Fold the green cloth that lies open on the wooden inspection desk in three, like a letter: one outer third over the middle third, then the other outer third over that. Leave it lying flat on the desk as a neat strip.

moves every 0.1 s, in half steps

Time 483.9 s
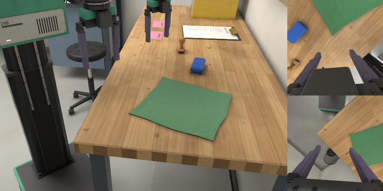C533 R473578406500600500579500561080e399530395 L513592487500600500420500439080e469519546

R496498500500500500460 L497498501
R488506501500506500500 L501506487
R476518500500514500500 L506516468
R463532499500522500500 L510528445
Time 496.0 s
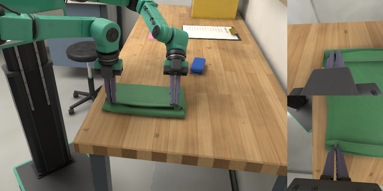C533 R474624429501600500599499490005e406549398 L525623422494566425400498507004e492564529

hold
hold
L496500500
R497496501 L496498500
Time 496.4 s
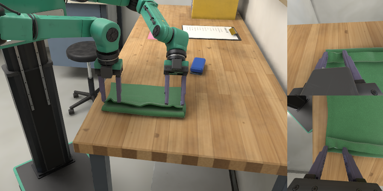C533 R474624429501600500599499490041e406549398 L526623423494565425400499507040e492564530

R500484511 L497484512
R500472524502500501500 L500472524503500499500
R497470536509500500500 L501472536514502498500
R492472542519500497500 L505474542525502498500
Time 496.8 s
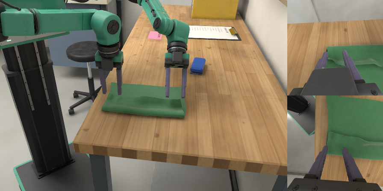C533 R474619435501600505599499490041e407548399 L527618428495571429400499507040e492556532

R491476549525500498500 L508478545532502497500
R491480553527500499500 L510484551537502497500
R491486558528500497500 L512488556537502497500
R492492562528500497500 L514494561537502497500
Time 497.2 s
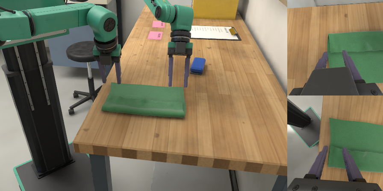C533 R473615447503597525599500490041e405550397 L530616440496587450400500508040e493551532

R490498561528500497500 L513502563537500497500
R491504559529500498500 L513508563537500497500
R491510558529500498500e497530501 L511512562537502497500
R491514558528500497500 L512516560538502498500
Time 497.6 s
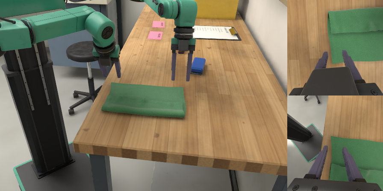C533 R472617460505589545599500490041e404556396 L534618453498597475400500509040e493555531

R490514555525500498500 L511518558537502497500
R491514549525500498500 L509518552535502496500
R492510538521500498500 L505514542526502496500
R494506524513500499500 L503508528518500499500
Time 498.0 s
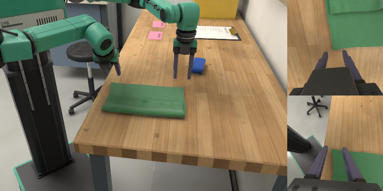C533 R470620470505581559599501490041e403564397 L536621463500600497401500510040e494561527

R495502511 L500502515
R496500505 L498500504504500500500
hold
R498498499501500498500 L496498500
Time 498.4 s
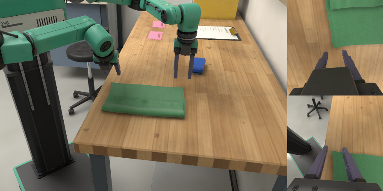C533 R470620471505580560599501490041e403565397 L537621464500600500400500510040e494563526

R498498499
R498500499 L496500500
R507512499500502500500 L487512501499496497500
R516524498498506499500 L476524500499490497500
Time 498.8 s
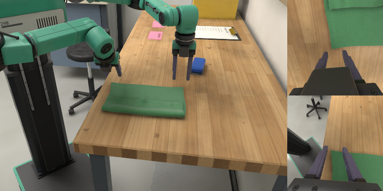C533 R472622470506580560599501489041e403566397 L535624464501600500400501508040e494562527

R518530499499506497500 L472528498500490500500
R516530498501506498500 L475530497500492500500
R510528498 L484528497500494500500
R504524500 L489522500500496500500
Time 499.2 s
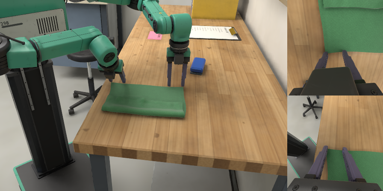C533 R475628470509579560599500485041e404569400 L531630463501600500400501502040e493562528

R500516500 L494516499
R497508501 L497510501
R498504499500502500500
R498504499
